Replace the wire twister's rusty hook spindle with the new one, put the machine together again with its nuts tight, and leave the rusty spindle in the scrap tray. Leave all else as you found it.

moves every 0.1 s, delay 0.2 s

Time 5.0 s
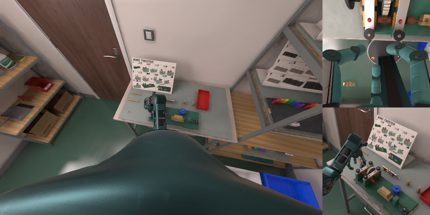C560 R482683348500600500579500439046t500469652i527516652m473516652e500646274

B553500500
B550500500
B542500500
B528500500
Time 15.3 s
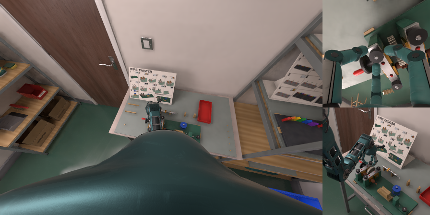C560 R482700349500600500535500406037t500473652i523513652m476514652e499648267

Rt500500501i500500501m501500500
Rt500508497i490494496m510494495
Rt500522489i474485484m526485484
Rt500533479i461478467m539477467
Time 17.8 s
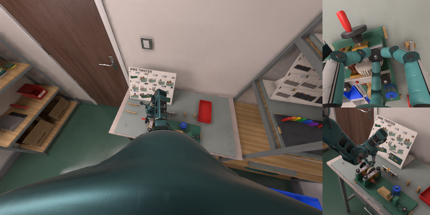C560 R482700348500600500584500554021t500480651i516509651m484509651e500638292

Rt500499500i499500500m501500500
Ri501500500m499500500
Rt500499500i501500500m499500500
Rt500499499i501500499m499500499
Rt500498499i501501499m499501499
Rt500497500i502501499m498501499
Rt500498501
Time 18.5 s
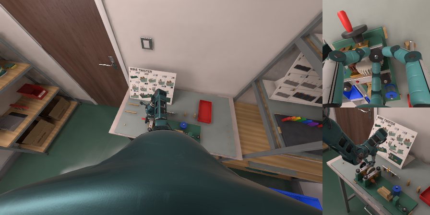C560 R482700348500600500584500554027t500478651i519511652m482511652e500638292

R500500500500504499500
R500501500500510499500
R499501500500521500500t500499500i501501501m498501501
R500500501500534500500m498501501
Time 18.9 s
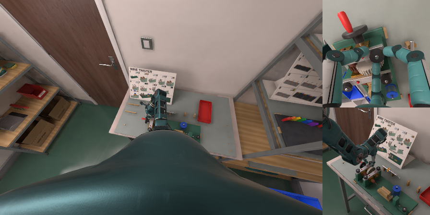C560 R482700348500600500586500552031t500475652i521512651m480512651e500639292

R501500501500542500500t500498500i502501501m497501501
R500500500501544500500m498501501
R500500499501544500500t500499501
R500500499501544500500
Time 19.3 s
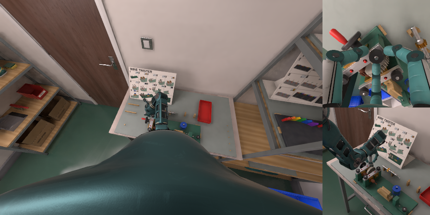C560 R481700349500600499600500509034t500474652i522513652m478513652e501642285

R500500500500544500500
R500500500500544500500
R500500499501544500500
R500500499501544499500t500499500
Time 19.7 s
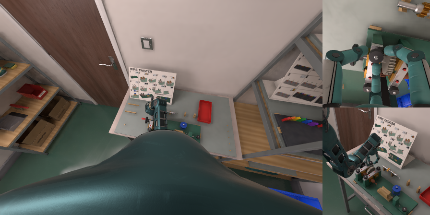C560 R482700349500600499584499446036t500473653i523513652m477513652e500646274

R499500500501534500500i501501501
R499500501501516500500
R500500500500504500500
R500500500
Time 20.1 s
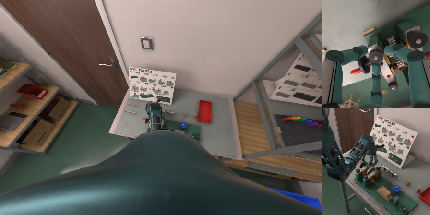C560 R482700349500600500538500408037t500473653i523513652m477513652e499648267

Rt500506500i495497500m504498500
hold
Rt500506500i495497500m504498500
Rt500506500i495497500m504498500
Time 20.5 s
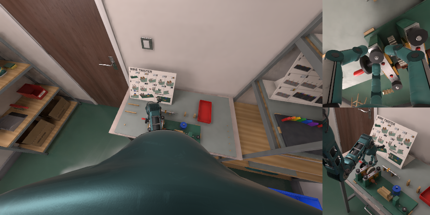C560 R482700349500600500535500406036t500474653i523513653m477513652e499648267

Ri495497500m504498500
Rt500502499i497498499m502499499
Rt500514493i482489489m517490490
Rt500524486i470483478m529483480
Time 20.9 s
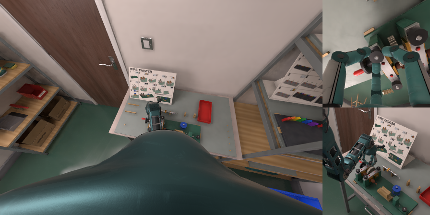C560 R482700349500600500535500406025t500480653i518511654m481511653e499648267

R500500500500492500500t500525485i469482477m530483479
R500499499500477500500t500525485i468482476m531482478
R500499499500467500500t500527484i466480473m532482476
R501499499500464500500t500528483i464480471m533481474
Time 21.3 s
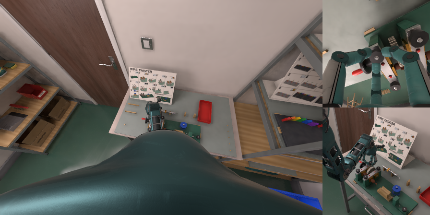C560 R482700349500600500543500410022t500482652i517510652m483510651e499648267

R501499499500463500500
R501499499499463500500
R501499500499463501500
R501499500499463501500
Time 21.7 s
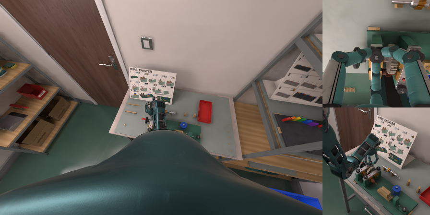C560 R481700348501600500584499445021t500482652i517510652m483510651e500647272

R501499499500463500500
R501499500500463500500
R501499500499463500500
R501499500499463500500
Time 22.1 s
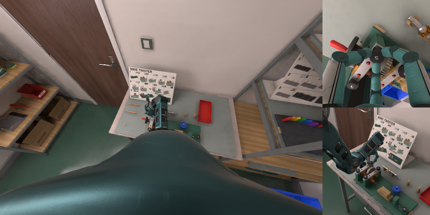C560 R481700348501600501600499497021t500482652i517510652m484510651e501644280

R501498500499468500500
R501498500499476500500
R501497500500486500500
R501497500500494500500
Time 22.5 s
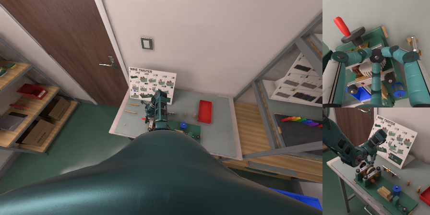C560 R482700348500600500589500546021t500482652i517510652m483510651e500640289

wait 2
Rt500522488i471483479m527485482
Rt500508497i489494495m510495496
Rt500499500i500500501m499500500
Rt500499500i501500500
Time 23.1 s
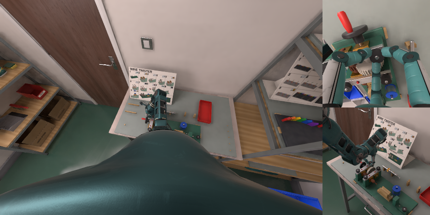C560 R482700348500600500584500553021t500482652i517510652m483510651e500638292

Rt500499499i501501499m499501499
R500499500t500499499i501501499m499501499
Rt500495499i505503499m496503500
Rt500494500m495503501
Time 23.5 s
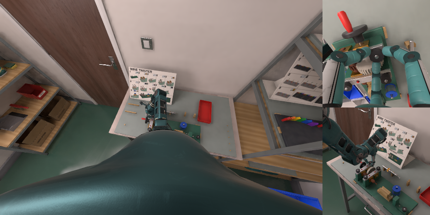C560 R482700348500600500585500553027t500479652i519511653m481511652e500638292

Ri503502500
Rt500498501m498501501
R500501500500501500500
R500501500500507500500
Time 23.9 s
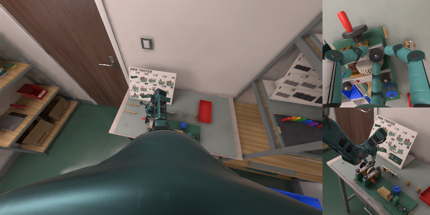C560 R482700348500600500585500553038t500473652i524514652m477513652e500638292

R500502500500515500500
R500501499500527500500
R500500500500538500500
R500500500500543500500
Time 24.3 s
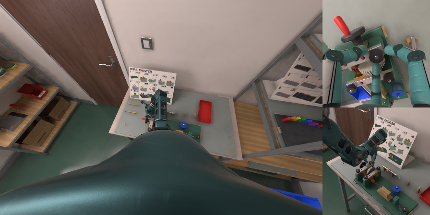C560 R482700348500600500592500539038t500473653i524514653m476514653e500639290

R500500499501544500500
R500500499501544500500
R500500500500544500500
R500500500500544500500
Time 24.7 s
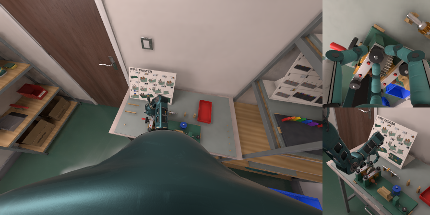C560 R482700348500600500597500476038t500473653i524514653m476514653e501644280

R499501500501544500500
R499500499501544499500
R499500499500541500500
R499500500501526500500
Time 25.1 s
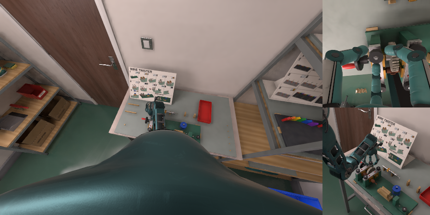C560 R482700349500600499562499421038t500473653i524514653m476514653e500647270

R500500500501509500500
R500500500
Rt500503500i497499500m503498500
Rt500505500i496497500m505497500
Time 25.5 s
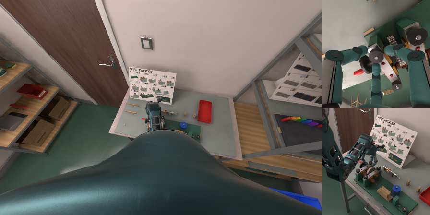C560 R482700349500600500534500406038t500473653i524514653m476514653e499648267

Rt500505500
Rt500505500i495497500m505497500
Rt500505500i495497500m505497500
Rt500501500
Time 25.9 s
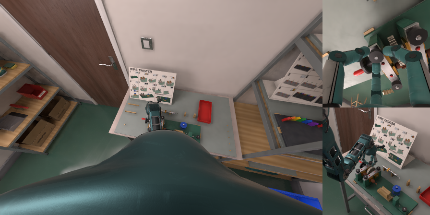C560 R482700349500600500535500406029t500477653i520512653m481511653e499648267

Rt500514493i483490490m517490490
Rt500526485i469482478m531482477
R500500500500498500500t500529483i467481474m533481473
R500500499499485500500t500527484i468482475m532481475
R501499499499471500500t500527484i467481474m533481474
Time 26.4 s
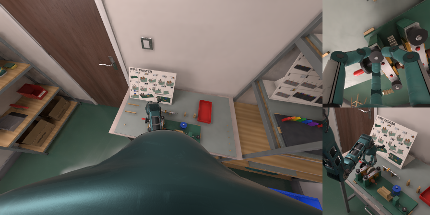C560 R482700349500600500535500406022t500480652i517510652m484509652e499648267

R501499499500464500500t500528482i465480472m534480472
R501500499500463500500t500530482i464479471m535480471
R501499500500463500500
R501499500500463501500t500530481i463478468m536479469
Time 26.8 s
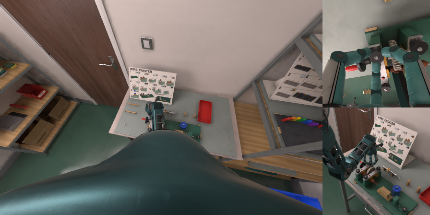C560 R482700348501600500565499424022t500481652i517510652m484509652e500647269

R501499500500463501500
R501499500499463500500
R501499500499463500500
R501499500500463500500
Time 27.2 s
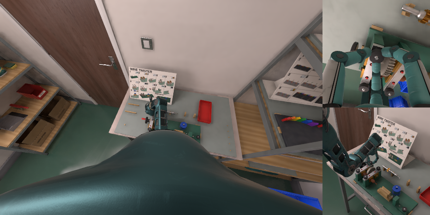C560 R481700348500600500595500470021t500481651i517510652m484509652e501645277

R501499501500463500500t500530481i462478467m537479468
R500499501499464500500
R500498501499472500500
R500497501499481500500
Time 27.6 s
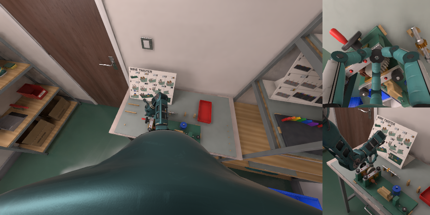C560 R482700348500600501597499525021t500481651i517510652m484509652e501641286

R500497501500490500500
hold
hold
R500497501500500500500
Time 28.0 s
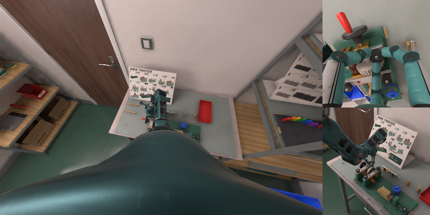C560 R482700348500600500585500553021t500481651i517510652m484509652e500638291

hold
hold
hold
hold
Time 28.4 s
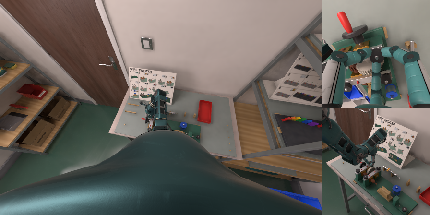C560 R482700348500600500585500553021t500481651i517510652m484509652e500638292

hold
hold
hold
hold
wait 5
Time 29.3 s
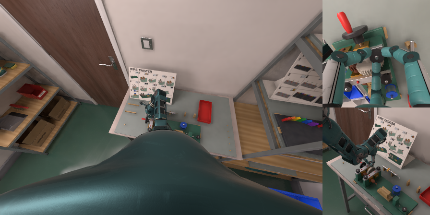C560 R482700348500600500585500553021t500481651i517510652m484509652e500638292

Rt500519490i474485483m525486483
Rt500503499i495497498m505497498
Rt500499500i501500500m499500500
Rt500499500i501501500m499500500
Rt500499499i501501499m499500499
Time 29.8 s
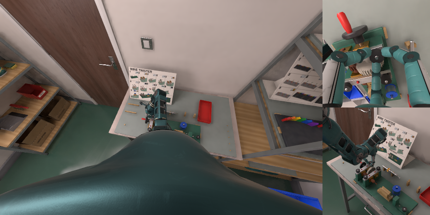C560 R481700348500600500585500553023t500480652i517510652m483510652e500638292

Rt500499499i502501499m499500499
Rt500495500i504502500m496502499
Rt500494501i504502501m495503500
Rt500496501
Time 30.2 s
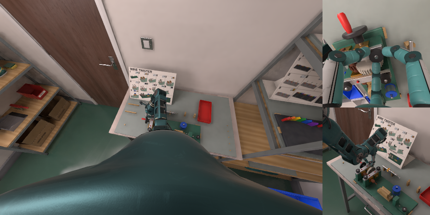C560 R481699349500600500585500553028t500478652i519511652m481511652e500638292

Ri502501500m498501500
R500500499500503500500
R500501499500509500500
R500502499500518500500
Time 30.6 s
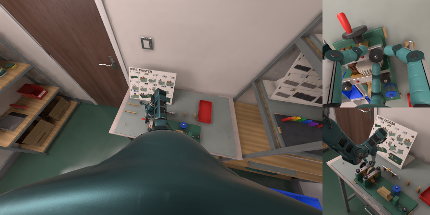C560 R481699349500600500585500553038t500473652i523513653m476514652e500638292

R501501499500531500500
R501500500500540500500
R500500500500544500500
R500500500500544500500
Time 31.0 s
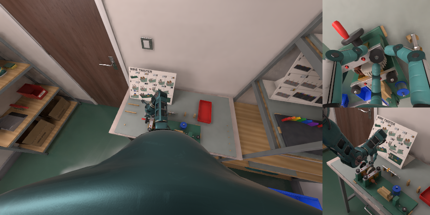C560 R482700348500600500596500528038t500473653i523514652m476514652e500641287

R500500500501544500500
R500500500501544500500
R500500499501544500500
R499500499500544499500
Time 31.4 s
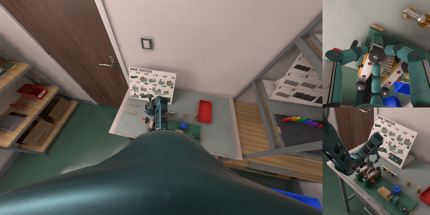C560 R482700349500600499593500463038t500473653i524514652m476514652e500645277

R499500500500544499500
R499500501501537500500
R499500500501520500500
hold
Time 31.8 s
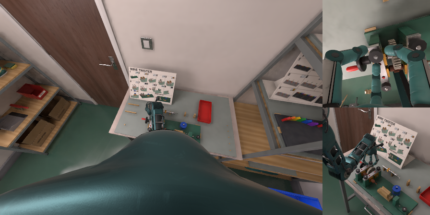C560 R482700349501600499551499414038t500473653i524514652m476514652e499647269

hold
Rt500505500i497498500m503498500
Rt500510500i492495500m508495500
Rt500506497i492495497m508496497
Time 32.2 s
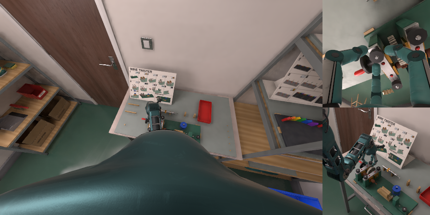C560 R482700349501600500535500406038t500473653i524514652m476514652e499648267

Rt500501500i499500500m500500501
Rt500505499i495497498m504497499
R500500500t500520492i477487487m522488488
Rt500527485i467481477m532481477
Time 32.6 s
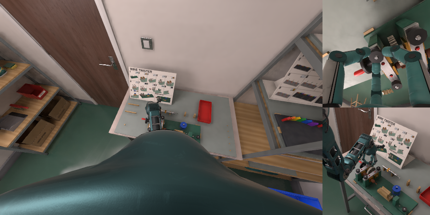C560 R482700349501600500535500406027t500478652i519511652m481511651e498648267

hold
R500500499500495500500t500528483i467481474m534481474
R500499499500481500500i466481474m534480473
R500499498499468500500
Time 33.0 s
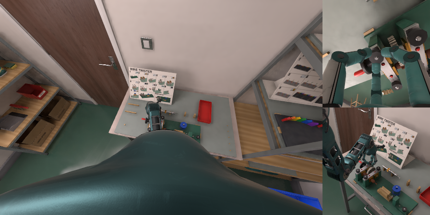C560 R482700349501600500535500406022t500482651i517510651m483510651e498648267

R500499498499463500500t500530480i464479470m537479469
R500499498500463501500t500533477i461478465m540477464
R500499498500463501500
R500499498500462500500
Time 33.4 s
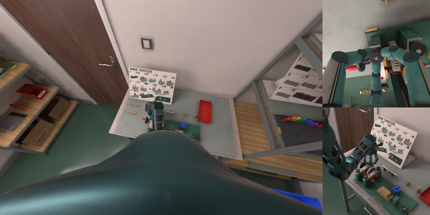C560 R482700349501600500568499427021t500482651i516510651m483510651e500647270

R501499498499462500500
R501499498499463500500
R501499498499463500500
R502499498499463500500
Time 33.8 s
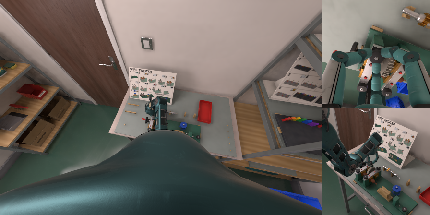C560 R481700349501600500597500474021t500483651i516509651m483510651e501645278

R502499499499463501500
R502499499500466500500
R502498499500474500500
R502497500499483500500
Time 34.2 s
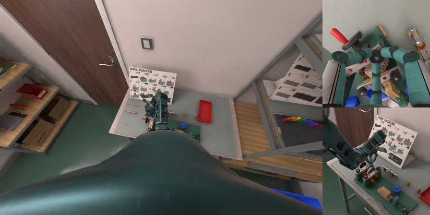C560 R482700348500600500596500528021t500483651i516509651m483510651e501641287

R502497500499492500500
hold
Rt500532478i461479466
Ri461479466
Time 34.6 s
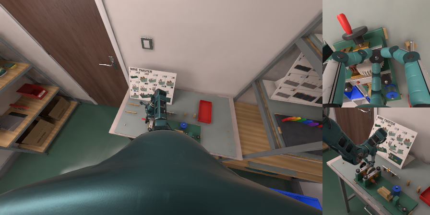C560 R482700348500600500585500553021t500483651i516509651m483510651e500638292

Rt500521489i473486483m528484482
Rt500504498i495497498m505497498
Rt500499500i501500500m499500500
Rt500499500
Rt500499499i501500499m499501499
Rt500499499i501501499m498501499
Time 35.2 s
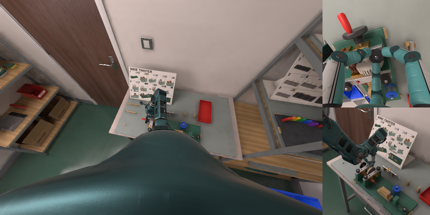C560 R481700348500600500585500553025t500480652i518511652m481511652e500638292

Rt500496500i503502500m496502500
Rt500494501i505503501
Ri503502501
hold
R500501500500502500500
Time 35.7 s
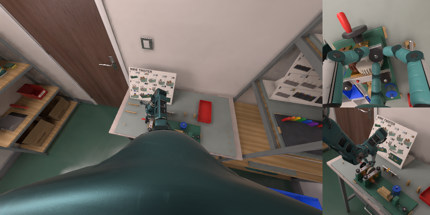C560 R482699349500600500585500553033t500475652i521512652m478513652e500638292

R500501500500508500500
R500502500500518500500
R500501499500531500500
R500500499500541499500
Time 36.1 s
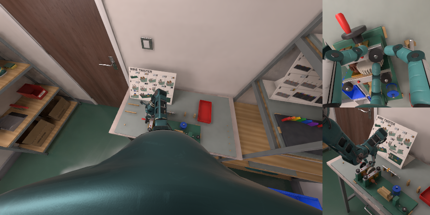C560 R482700349500600500587500549037t500473652i523513652m477513652e500639292

R500500499501544500500
R500500499501544500500i501500500
R500500499500544500500
R499500500500544500500m499500501
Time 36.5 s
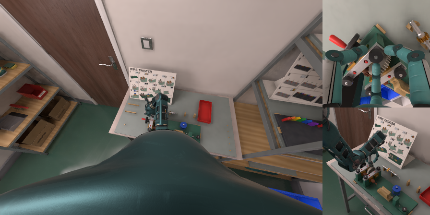C560 R482700349500600500600499496037t500473652i523513652m477513652e501643282

R499500500501544500500
R500500500501544499500
R500500499500544499500
R499500500501537500500
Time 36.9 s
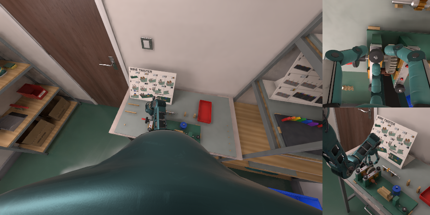C560 R482700349500600499576499435038t500473652i524514652m476514652e500647272

R499500500501520500500
hold
hold
R500501500500500500500t500504500i497498500m504497500
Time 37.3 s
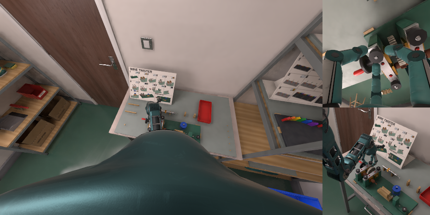C560 R482700349500600500535500406038t500473652i524514652m476514653e499648267

Rt500510500i492495500m505497500
R499500499t500505500i492495500m505497500
Rt500505500i496498500m505497500
Rt500504498i495497498m505497498
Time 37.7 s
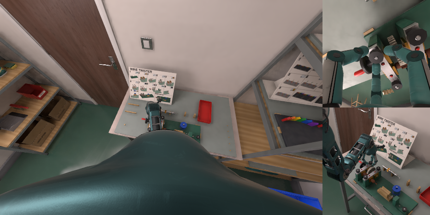C560 R482700349500600500534500406031t500477653i521512652m479512653e498648267

R500500500t500519491i478487487m522487487
Rt500526485i469482478m530483478
Rt500523487i473484481m527485482
R500499500500494500500i474485482m525485483
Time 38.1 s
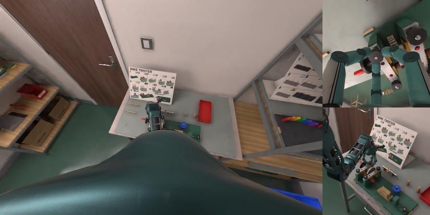C560 R482700349500600500534500406023t500480652i517510652m483510652e498648267

R500499500500480500500t500523487i473484481m526485482
R499499500500468500500t500524487m527484482
R499499500500464501500
R500499500500464501500t500526485i470482478m529483479
